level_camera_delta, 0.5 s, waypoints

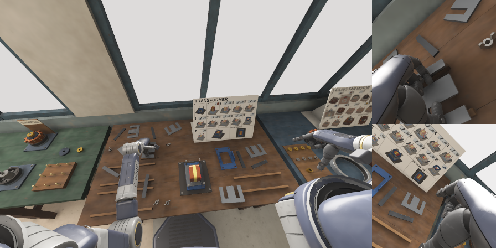R 454 421 223, 0 100 0, -18 0 98, 72, tips 15 -12 123, 15 105 124, 6 43 74, -10 40 66, -21 39 60. L -240 715 394, 0 100 -1, 8 -1 -100, 20, tips 16 -23 107, 17 -71 108, 6 -45 63, -10 -43 56, -22 -41 51. Base. Camera 1539, 0 76 65, 100 0 0

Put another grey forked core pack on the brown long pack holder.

R500500500500500500499t500500500i500500500m500500501r500500501l501500500 L500507500501500500485t500491496i501508496m500500500r500500500l500500500 B500500500
